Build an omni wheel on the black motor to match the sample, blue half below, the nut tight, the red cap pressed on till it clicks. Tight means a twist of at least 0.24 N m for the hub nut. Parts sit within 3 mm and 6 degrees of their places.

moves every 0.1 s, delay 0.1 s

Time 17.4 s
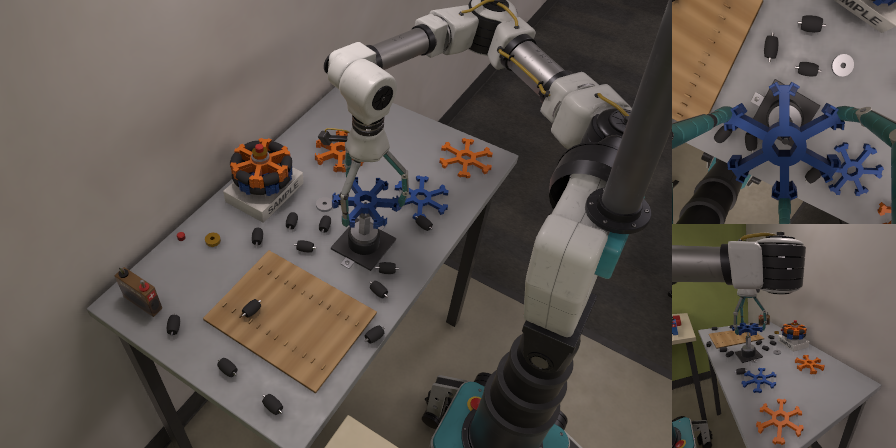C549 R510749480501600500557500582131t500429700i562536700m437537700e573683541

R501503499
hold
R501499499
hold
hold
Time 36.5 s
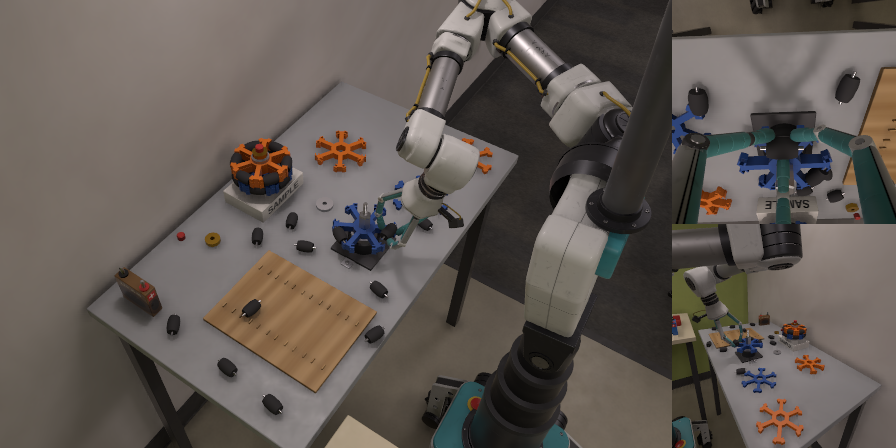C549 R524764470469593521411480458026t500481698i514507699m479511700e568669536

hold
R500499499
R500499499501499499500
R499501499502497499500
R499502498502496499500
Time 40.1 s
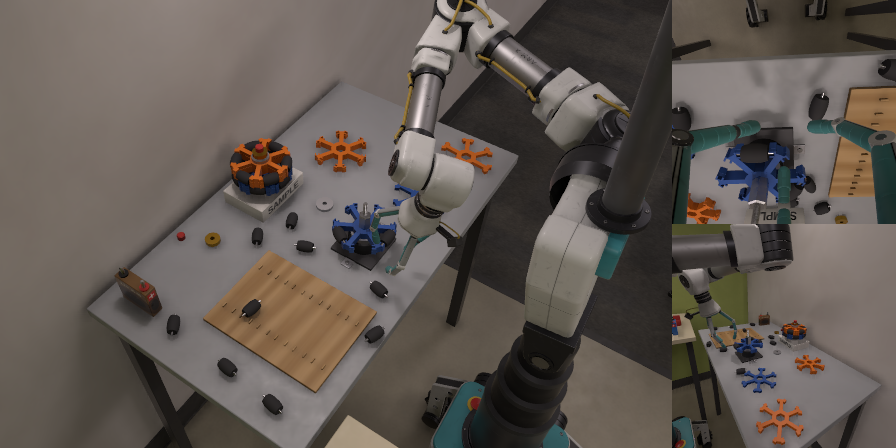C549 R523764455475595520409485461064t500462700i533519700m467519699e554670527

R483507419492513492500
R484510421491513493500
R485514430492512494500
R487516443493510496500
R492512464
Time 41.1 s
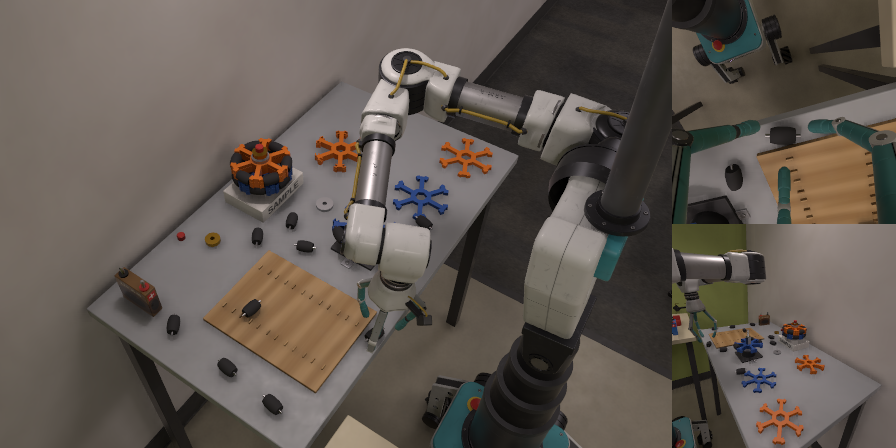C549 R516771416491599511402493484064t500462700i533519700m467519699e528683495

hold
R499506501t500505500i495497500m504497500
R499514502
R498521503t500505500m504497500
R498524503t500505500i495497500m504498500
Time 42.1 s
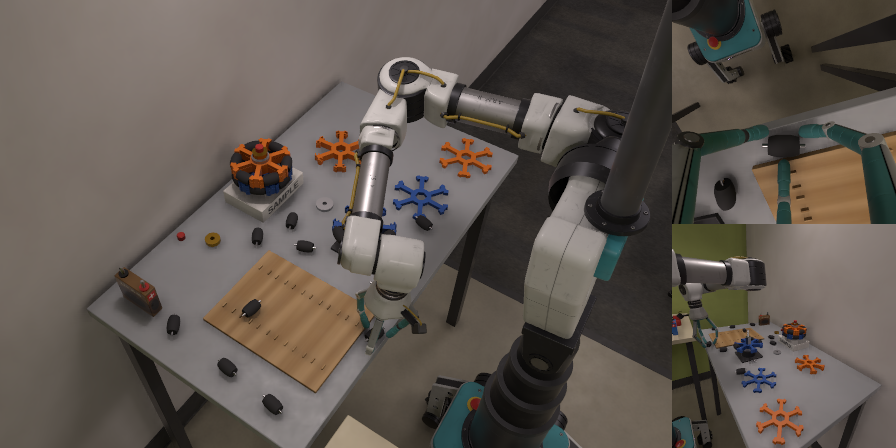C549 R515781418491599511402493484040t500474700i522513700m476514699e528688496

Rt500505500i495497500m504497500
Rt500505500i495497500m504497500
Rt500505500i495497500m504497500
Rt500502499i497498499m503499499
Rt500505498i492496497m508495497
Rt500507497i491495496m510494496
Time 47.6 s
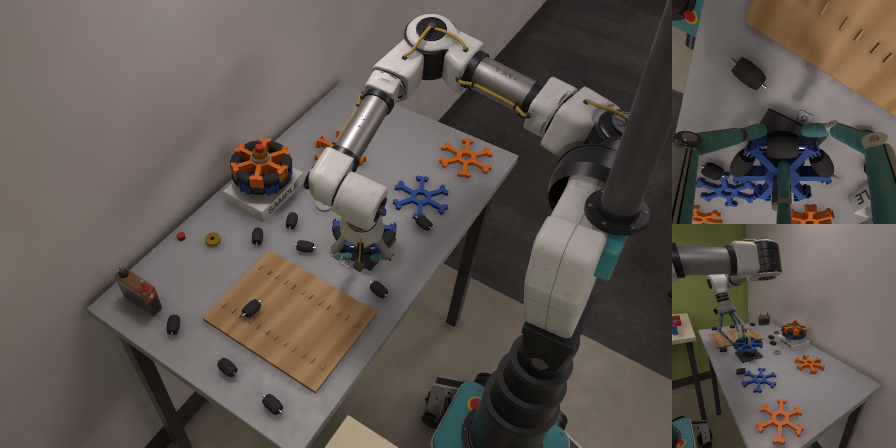C549 R508768463504593537418482554049t500469700i526515699m473515700e540677514

R457486510494527502500
R451495516492533503500m498501500
R449500520491536504500
R449502521492537505500
R451503521493537506500
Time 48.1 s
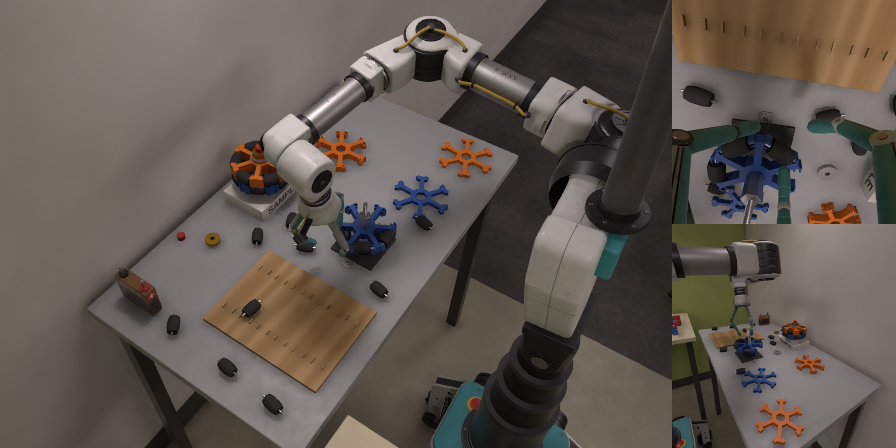C549 R490764467514596524447487584064t500462700i533519699m467519700e540678514

R451503520493537507500
R452503520494537508500
R452503520495537509500
R452504520496537510500
R452505520497537510500
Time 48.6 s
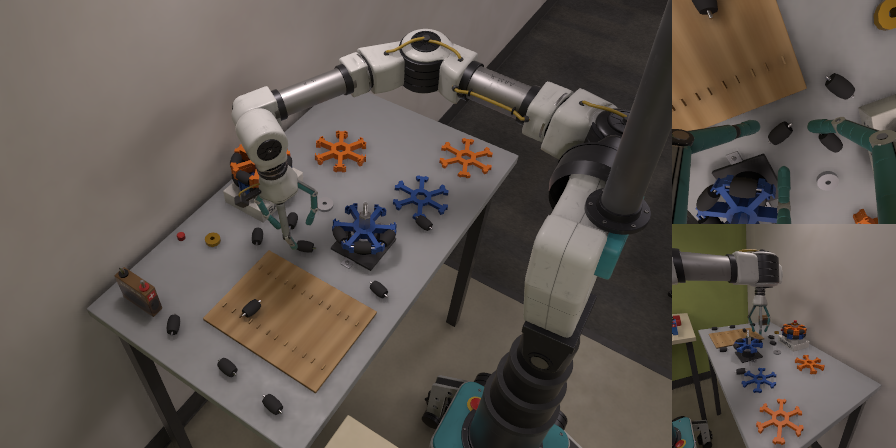C549 R470766475513599507499493600064t500461700i533519699m467519700e539684513

R453506519498537510500
R456510517499534509500
R461512515500529508500
R474510510500519506500
hold
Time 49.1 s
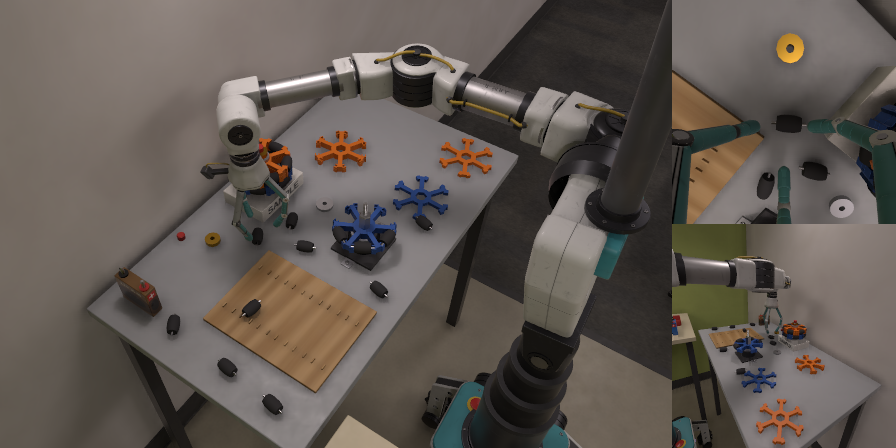C549 R450770482503600500547499588064t500461700i533519699m467519700e535688507

hold
hold
hold
R501506499t500506500i496498500m504497500
R501514500
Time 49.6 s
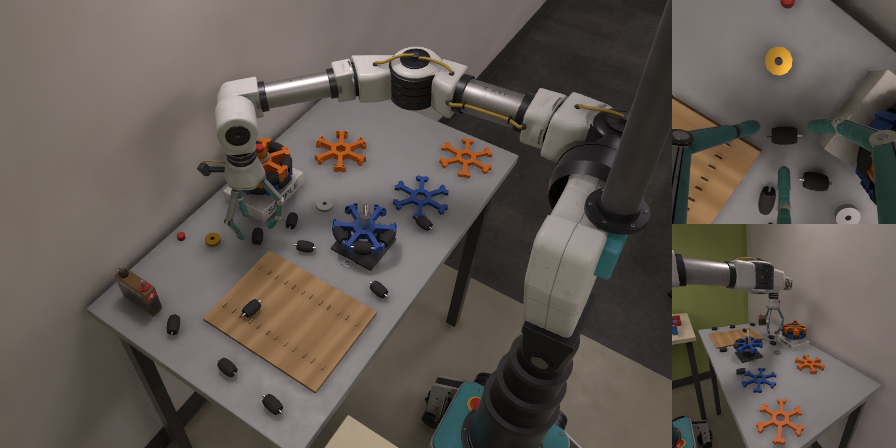C549 R448771483500600500551500586063t500462700i533519699m467519700e534689506

R501521500501501500500t500506500i496498500m505497500
R501523499t500506500i496498500m505498500
R501520498t500506500i496498500m505498500
R501515498t500506500i496498500m505497500
R501508499t500506500i496498500m505497500
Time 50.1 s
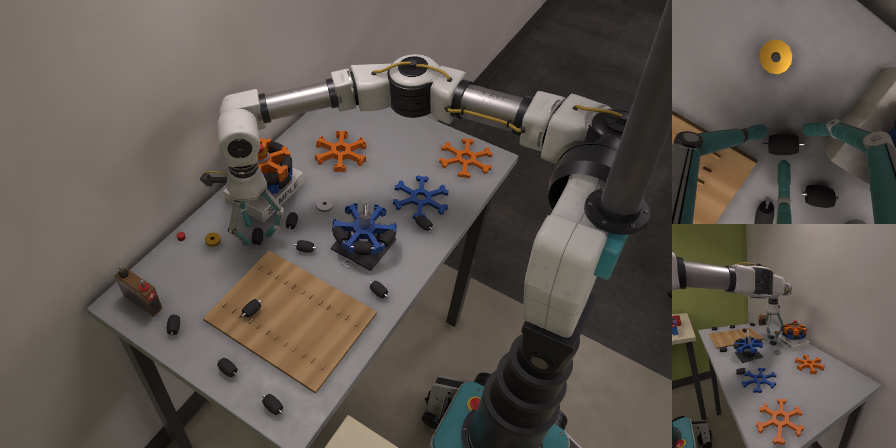C549 R448779484500600500552499586045t500473700i527515699m475515700e534693506

Rt500506500i496498500m504497500
Rt500506500i496498500m505497500
Rt500506500i496498500m505497500
Rt500501499i496498500m501500499
Rt500500499i496498500m500500499
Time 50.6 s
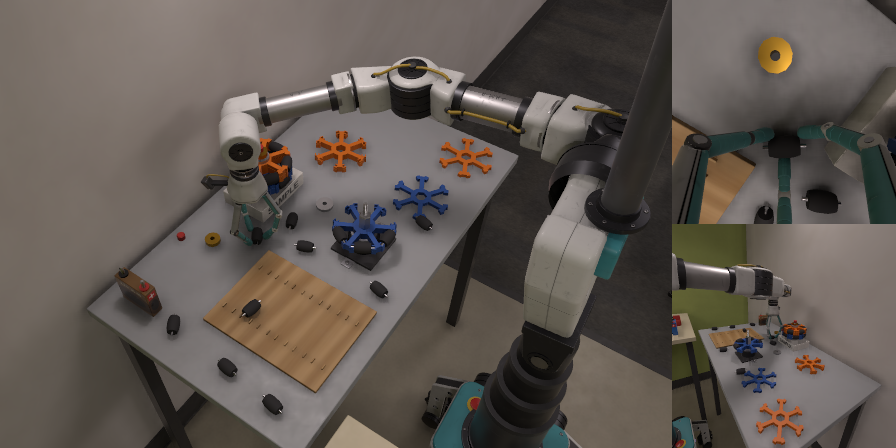C549 R448781484500600500552499586032t500480700i521512699m481512700e534695506

Ri496497500
Rt500506499i497498499m506496499
Rt500508499i494496498m509494498
Rt500506499i495498498m508495498
R500492499
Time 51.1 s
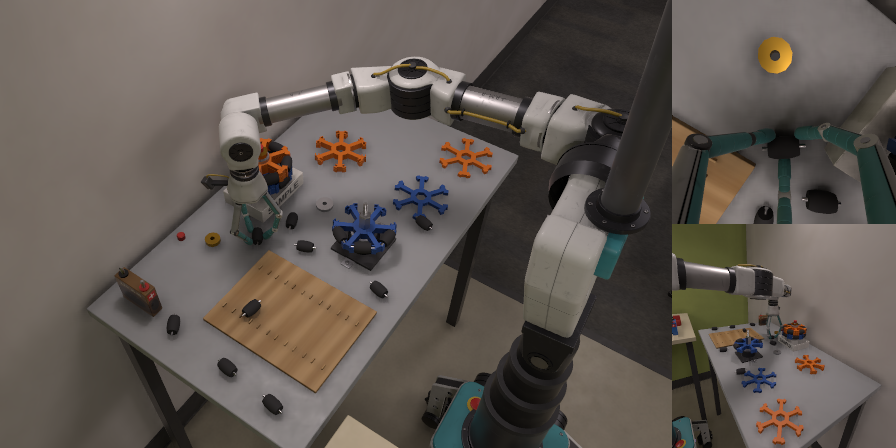C549 R448781484500600500552499586029t500482699i519510699m481512700e534695506

R500480499500501500500m508495498
R505463499500505497500
R513448500500513493500i494498498
R528444502499520488500t500505498
R546453505498524486500
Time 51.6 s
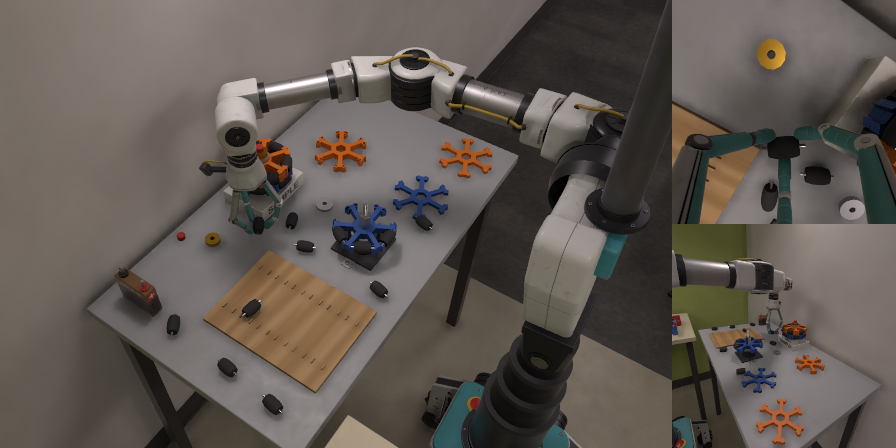C549 R451769484504600500558497581028t500482699i518510699m481512700e534690506

R563468508497526484500m509494497
R573483511496526484500t500506499i493498499m511493497
R576494512495527484500i493498498e540504545
R577501512494526485500m510493497
R569508510494523486500
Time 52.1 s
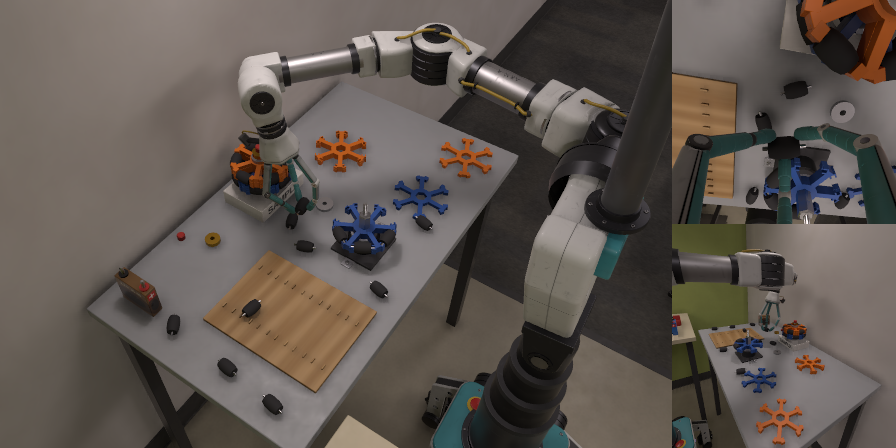C549 R478758487523597490582486555028t500483699i518510699m481512700e545685520

R556515507495517490500
R537516503497511493500
R519511501
R507505499499502498500
Ri494500499
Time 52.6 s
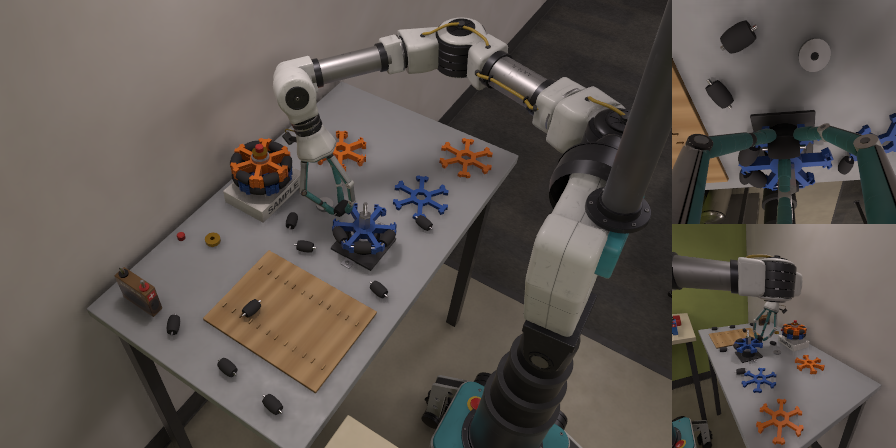C549 R497763490531593480590479539027t500483699i517510699m480512700e559689532

R500499498
hold
hold
R500500499
R500501499
R500503499
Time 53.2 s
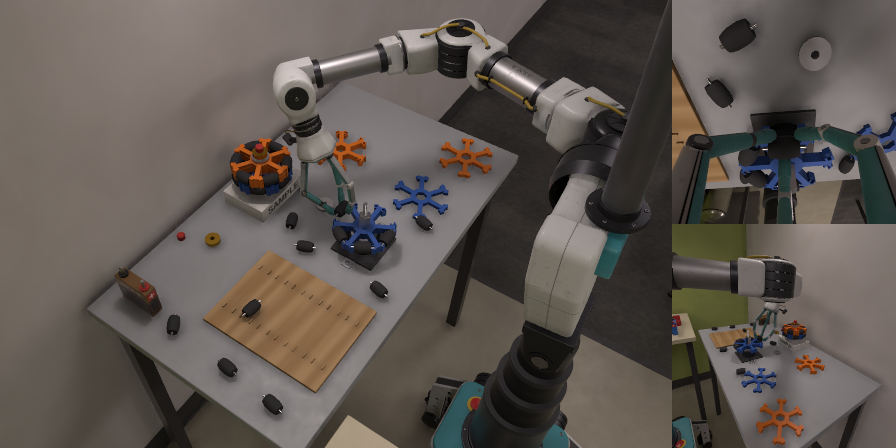C549 R497763490531593479590479539028t500483699i517510699m480512700e559690532

R500503499i493499498m511494496
R501504499
R501504499
R501505499
R500505499
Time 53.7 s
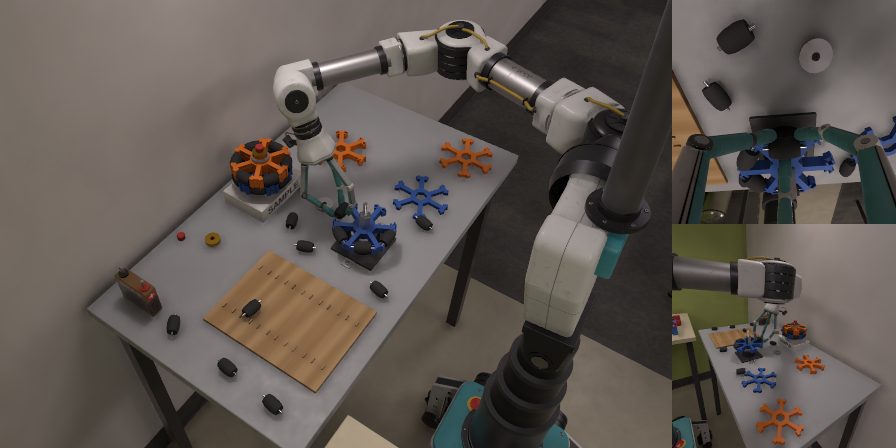C549 R497765490531593479590479539028t500483699i517510699m481513699e559691532

R500506499
R500506498
R501505498
R501504498
hold
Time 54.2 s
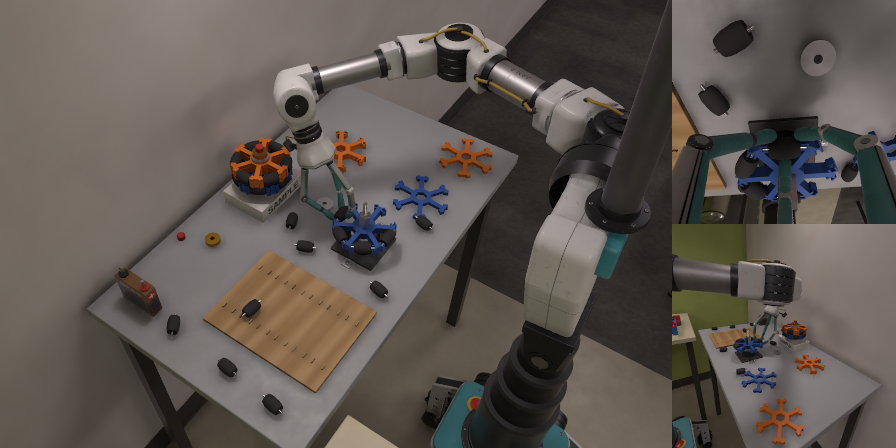C549 R497768490531593479590479539028t500483699i517510699m481513699e559692532

R500500499
hold
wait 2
Rt500502499i497499499m506496498
Rt500499500i500500501m500500501
Ri501501500m499500500
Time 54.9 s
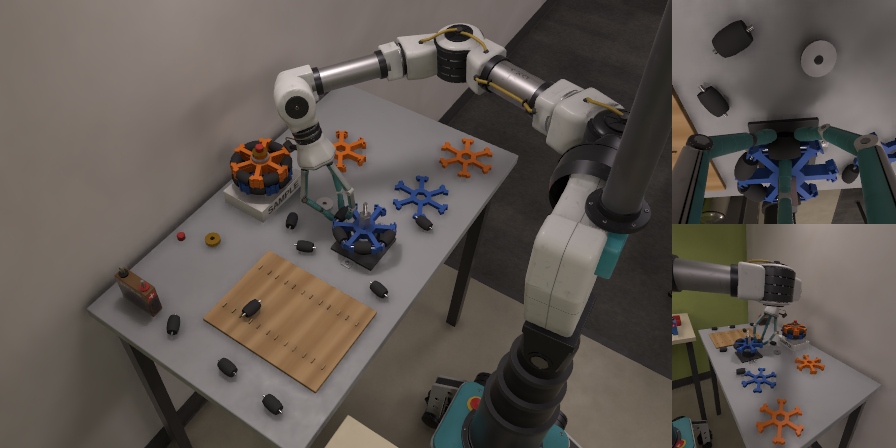C549 R497769490531593479590479539028t500483699i518510699m480513700e559693532

Rt500499500i501501500m499501500
Rt500498500i502501499m499501499
Rt500497500i502502500m498501500
Rt500490500i507504500m494503500
Ri505503501m495502500
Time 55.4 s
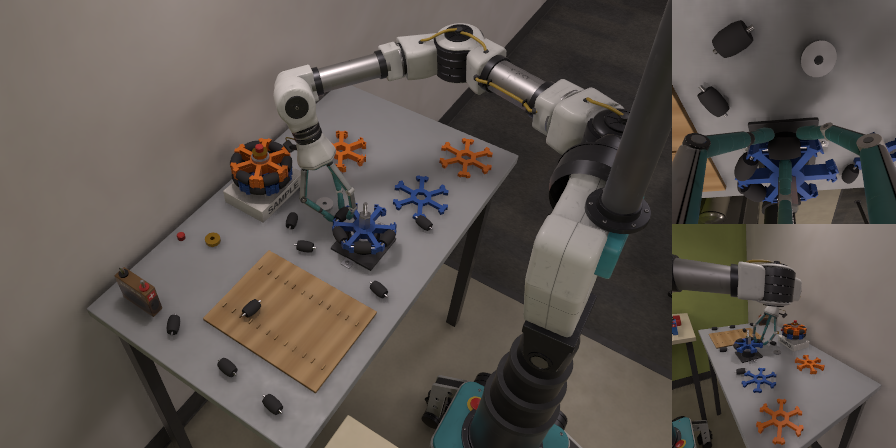C549 R497769490531593479590479539035t500479699i520512699m478515700e559692532

Rt500493500m497500500
Rm501498500
hold
Rm501499500
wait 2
R491488493500500501500t500495500i505503500m495503500
R480479484501500503500t500491500i508504500m492505500
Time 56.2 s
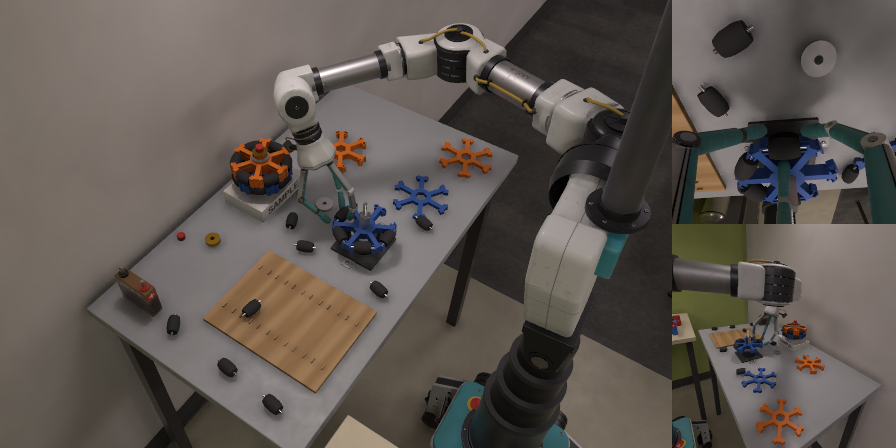C549 R497769490531593479590479539046t500470699i525515700m475515700e559692532

R465478466503501506500m493504500
R456486448506502508500i504502500
R450495435508503510500
R448499429509503511500
R449501428508503512500
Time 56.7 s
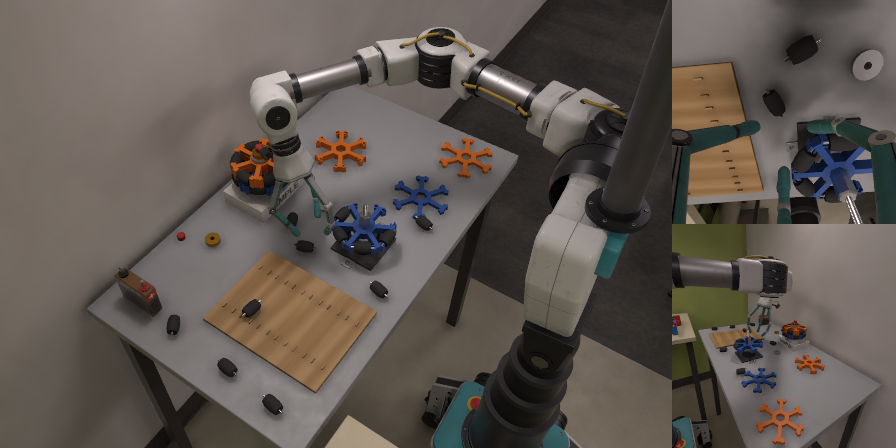C549 R480763473522596485592485536063t500462699i533519700m467519700e547689523

R449502428508503512500
R449504428508503512500
R450505429508503511500
R456509436508503510500
R463512447507503509500
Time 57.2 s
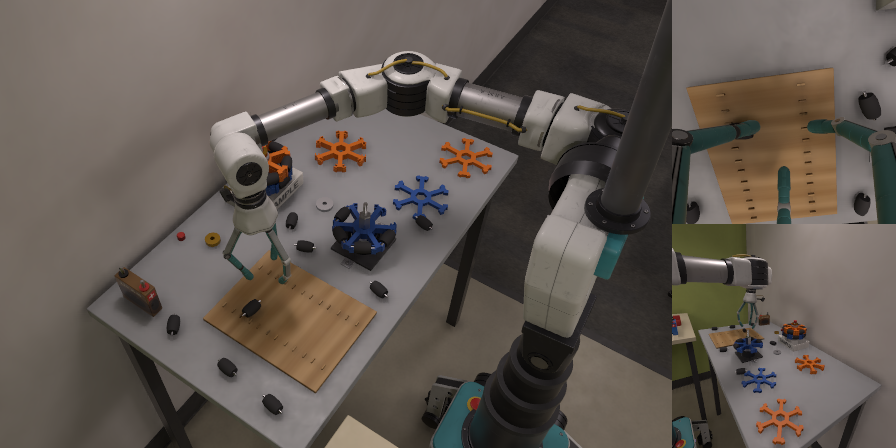C549 R458765444507600495595495531063t500462699i533519700m467519700e530687499

R477510465
hold
R497501495
hold
hold
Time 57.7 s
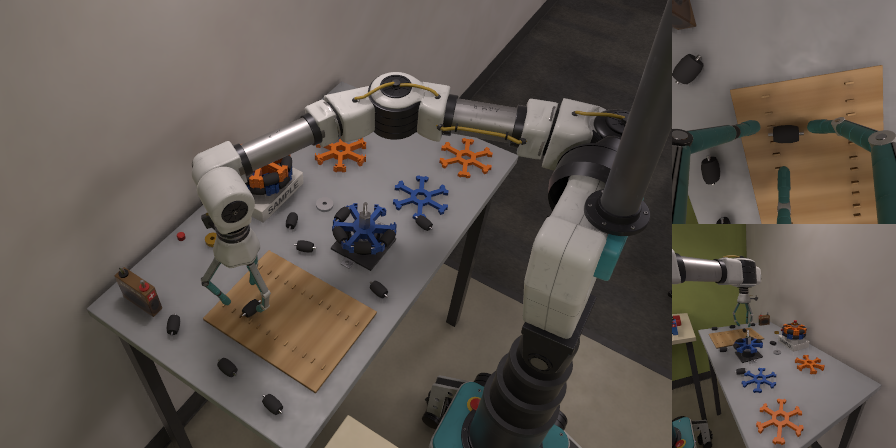C549 R449769433500600500596500528063t500462699i533519700m467519700e523687483

hold
hold
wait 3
R502507500500499500500t500505500i495497500m505497500
R502514501500498500500
R502522501t500505500
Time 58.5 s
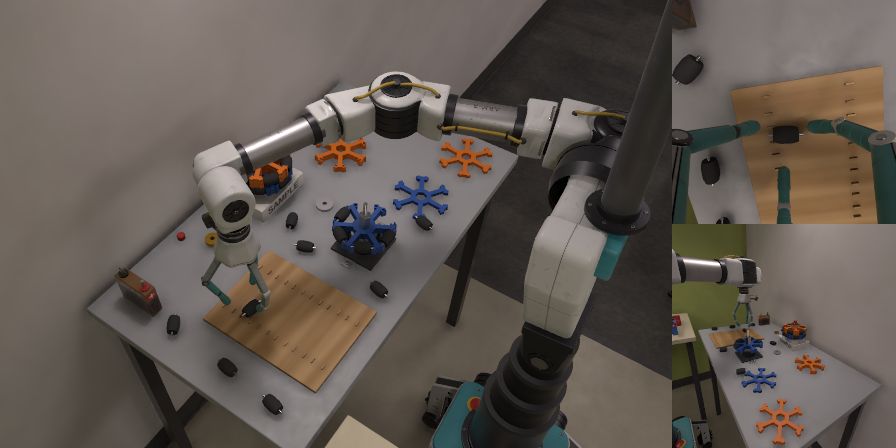C549 R450769434500600500596500528062t500463699i532518700m468519700e523688484

R501524500500498500500t500505500i495497500m505497500
R501520499t500505500i495497500m505497500
R501514499t500505500i495497500m505497500
R501508499t500505500i495497500m505497500
Rt500505500i495497500m505497500
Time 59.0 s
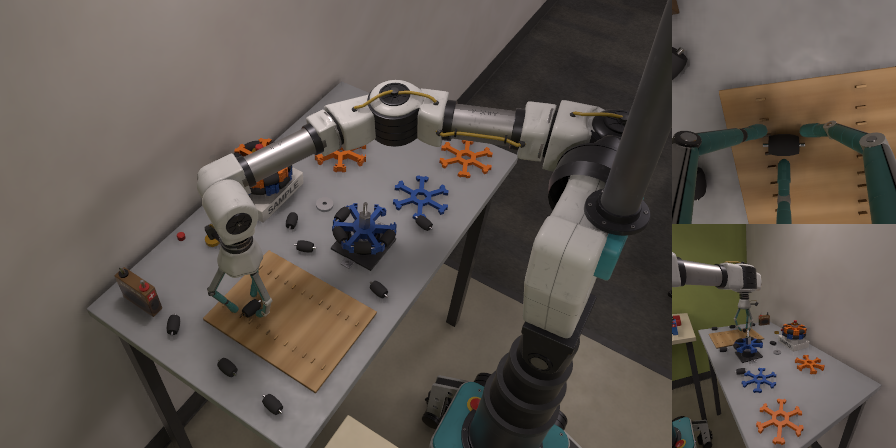C549 R450778434500600500595500531043t500472699i524514700m476514700e523692484

Rt500505500i495497500m505497500
Rt500504500i495497500m505497500
Rt500504500i495497500m501500500
Rt500501500i497499499m503498499
Rt500505498i492496497m508495497
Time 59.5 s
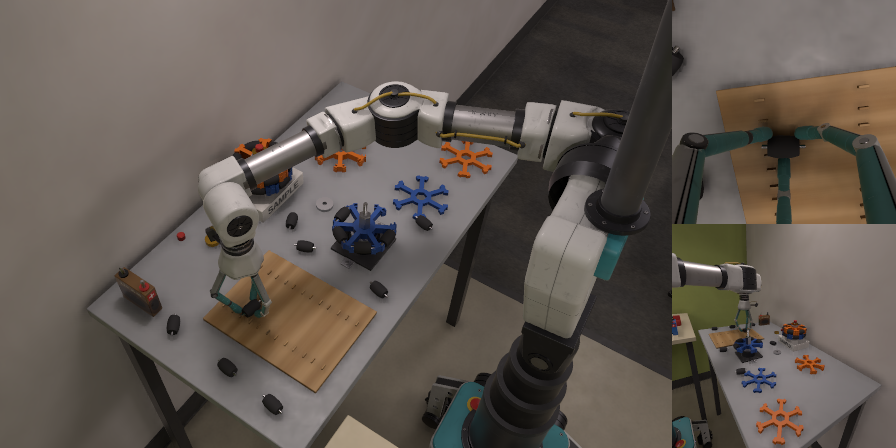C549 R450779434500600500595500531031t500478700i519510700m481511700e523693484

Rt500504498i493497497m509495497
Rt500504499
hold
R502493501
R506482505500501500500
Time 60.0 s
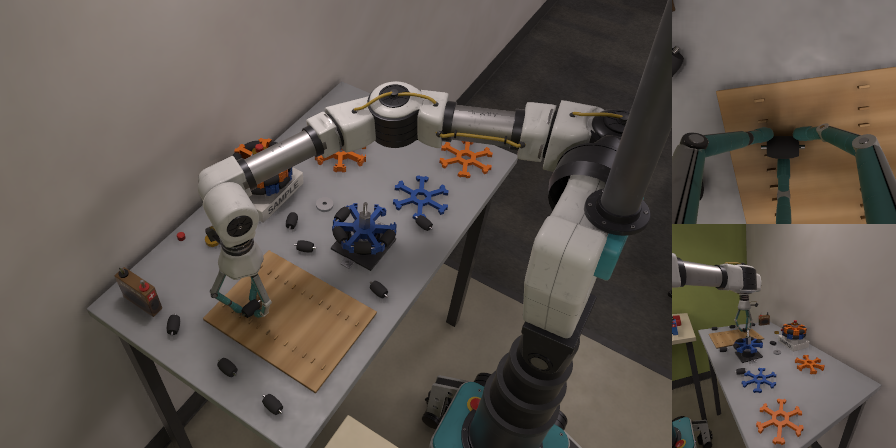C549 R450779434500600500595500531029t500479699i517509699m481511700e523693484

R515471515499505499500
R529465528497511497500i494499499e517480543
R541466542495517495500e527481559
R549468551493520494500
R553471554492522494500i493498498m509495497
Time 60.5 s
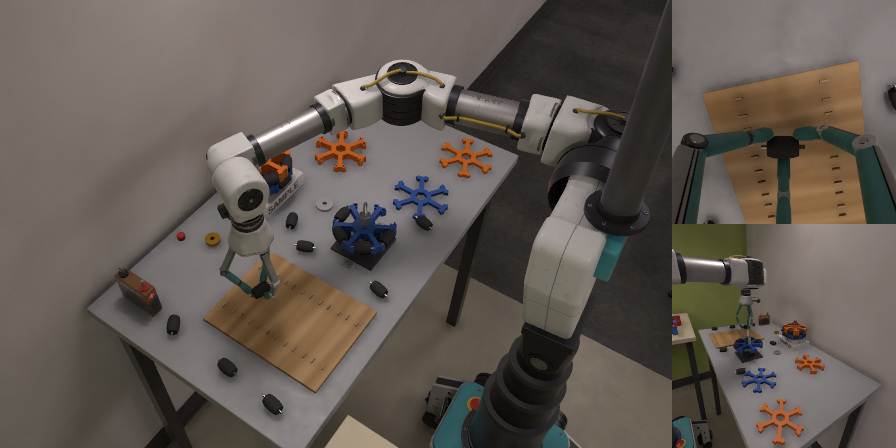C549 R457769442502600498598499521029t500479699i517509699m481511700e528687496

R556473555492522494500t500504499i492498498m510494497
R556474556492522494500t500505498i491497497m511494496
R556475556492522494500m511494497
R556475556491522495500t500505499m510495497
R556475555491522496500i492498498
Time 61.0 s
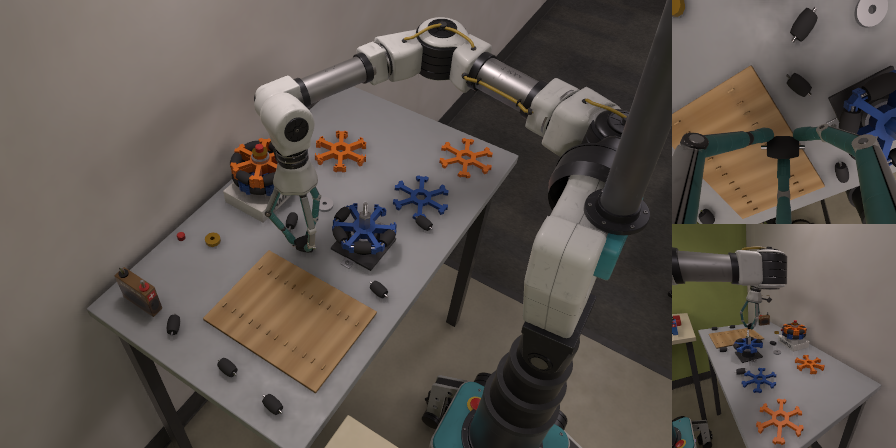C549 R480758465506599485599493491028t500480698i517509699m481511700e550683525

R557477555491522496500
R557480555491521497500
R555494553491521497500e581507533
R549514548491521498500
R538532536492519498500
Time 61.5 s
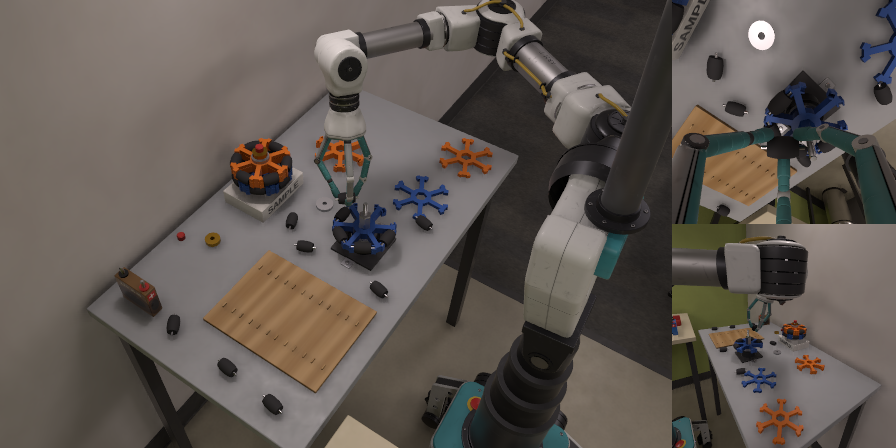C549 R503749487502596470591486462028t500480699i517509699m481511700e582684545

R522543521494514499500
R510538508497508499500
R502524500
R500509498
hold
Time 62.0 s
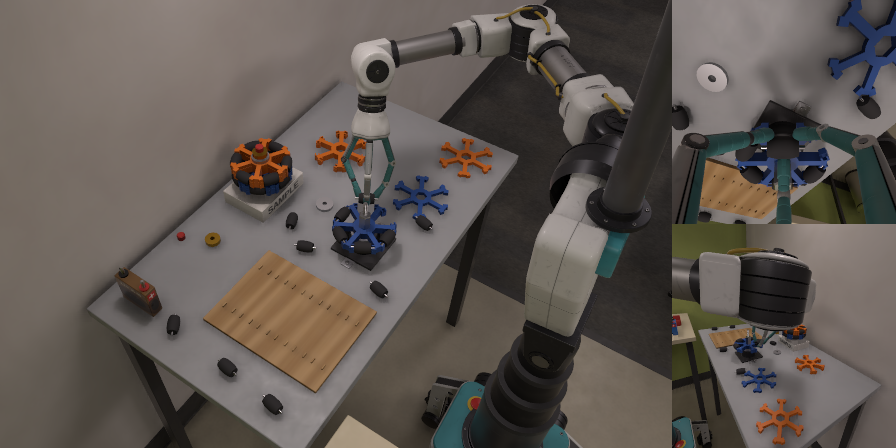C549 R512763497498593463582480447028t500480699i517509699m481511700e599692549

Rt500504499i492499498
hold
hold
R501500499
R501501500500500501500
R501503499
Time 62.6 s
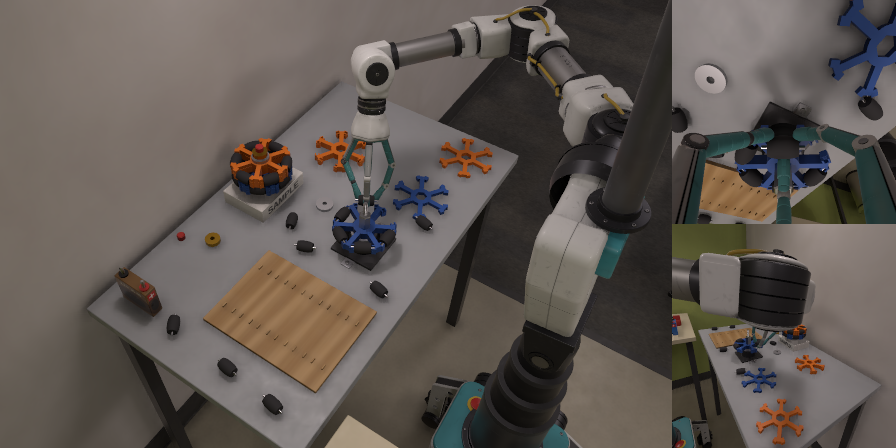C549 R512764497498593463582481446028t500480699i517509699m481511700e599692549

R500503499
R500503499
R500504499
R500504499
R500505499
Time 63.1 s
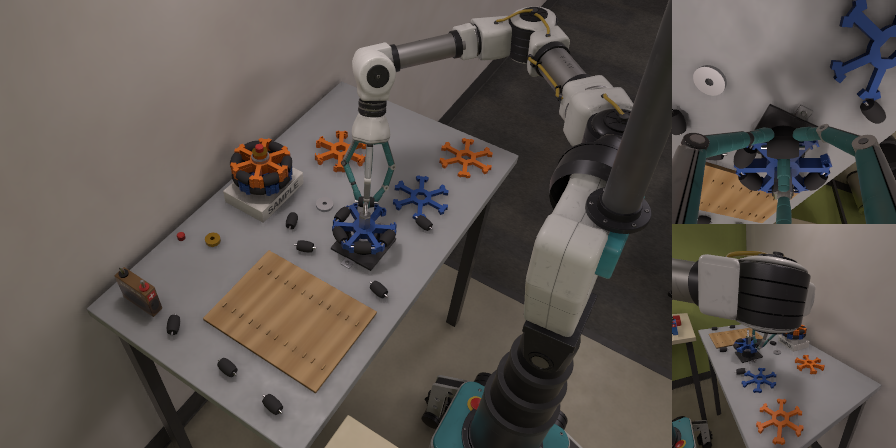C549 R512765497497593463582481446028t500480699i517509699m481511700e600693549

R500505499
R501506498
R501505498
R501504498
R500502499
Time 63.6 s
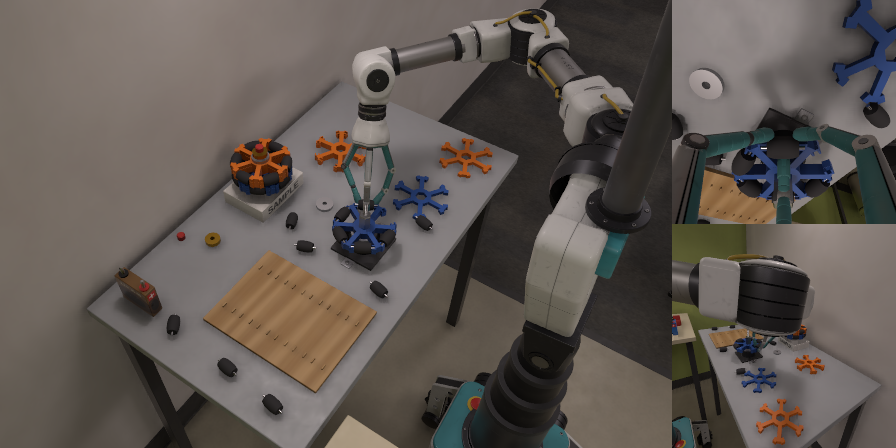C549 R512768497497593463582481446028t500480699i517509699m481511700e600694549

R500501499
hold
hold
Rt500503500i494500499m508496498
Rt500501500i498500500m503499500
Rt500499500i501500500m499500500
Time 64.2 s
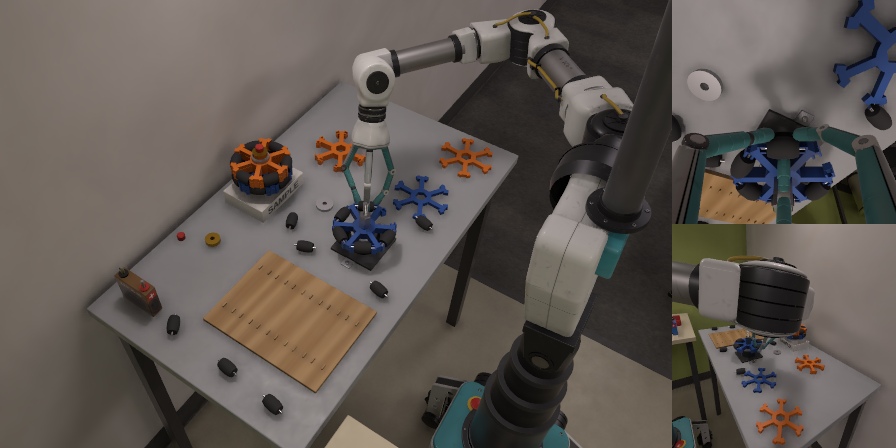C549 R512769497497593463582481446029t500480699i517510699m480511700e599694549

Rt500498500i501500500m499500500
Rt500498500i502501500m499501500
Rt500497500i502502500m498501500
Rt500494500i506504500m495503500
Rt500494500i506504500m496502499
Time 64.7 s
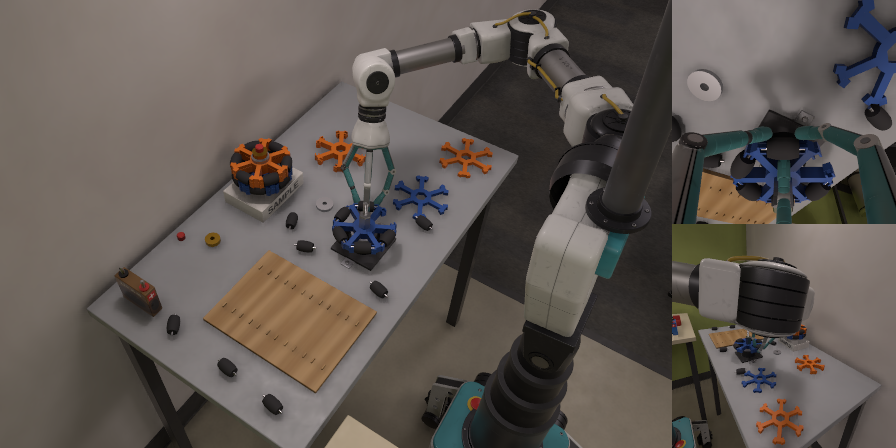C549 R512769497497593463582481446035t500477699i519511700m478513700e600694549

Ri505503500
Rt500498500
hold
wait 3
R500484504500501500500t500494500i505503500m495503500
R498469508500502500500t500491500i508505500m492505500
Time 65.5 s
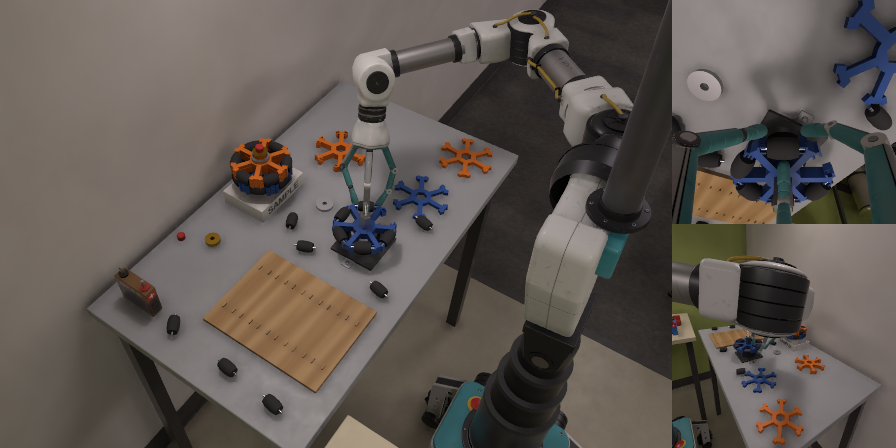C549 R512769497497593463582481446046t500471699i525515700m474515699e599694549

R485456503501505500500i507504500
R470456491502507500500e475480496
R453469473502510499500e456483491
R443485460503511499500
R440500451503511499500
